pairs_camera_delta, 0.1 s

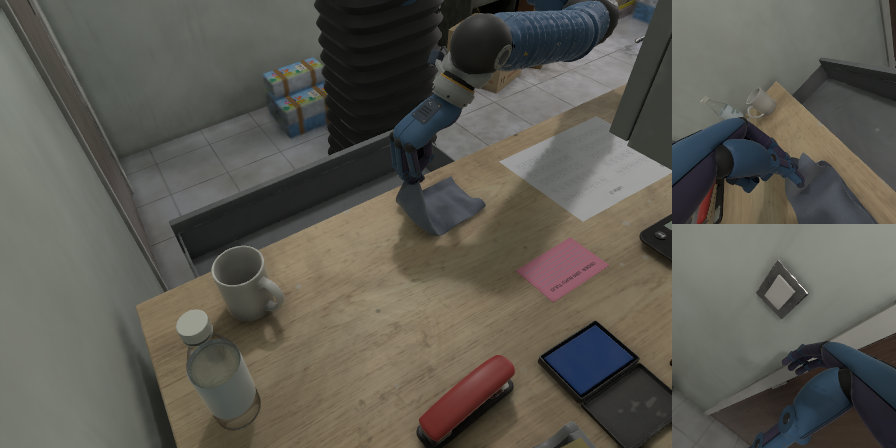R -585 -565 1008, 9 70 71, -87 40 -29, 116, tips 15 -27 139, 23 111 142, 6 111 142, -11 111 137. L 136 -81 821, 9 71 70, 87 -40 29, 0, tips 16 -30 144, 16 -46 143, 6 -36 71, -9 -36 58. Camera 777, -9 -70 -71

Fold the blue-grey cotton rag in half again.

R: position x=+0 y=+0 z=+0 rotation rx=-0.1 ry=+0.0 rz=+0.0 | L: position x=+27 y=-10 z=+12 rotation rx=-0.4 ry=-0.7 rz=+0.7 thumb thumb_x=-1 thumb_y=-14 thumb_z=-1 index index_x=+1 index_y=+14 index_z=-7 middle middle_x=+0 middle_y=+0 middle_z=-4 ring ring_x=+0 ring_y=+1 ring_z=+0
